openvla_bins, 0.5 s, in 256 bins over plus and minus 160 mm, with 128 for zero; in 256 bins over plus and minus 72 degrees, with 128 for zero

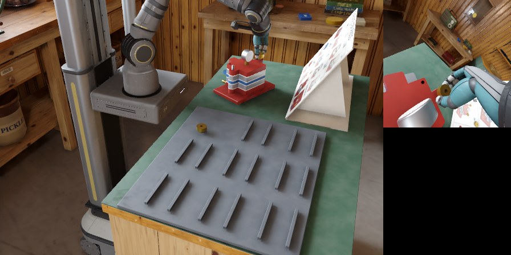R 244 -265 1369, 1 84 55, 46 -49 74, 25, tips 13 20 104, 18 57 105, 3 57 105. Base. Camera 657, -1 -84 -55

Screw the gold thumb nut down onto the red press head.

129 128 128 128 174 159 28 129 132 127 128 126 127 128 127 128 128 128 128
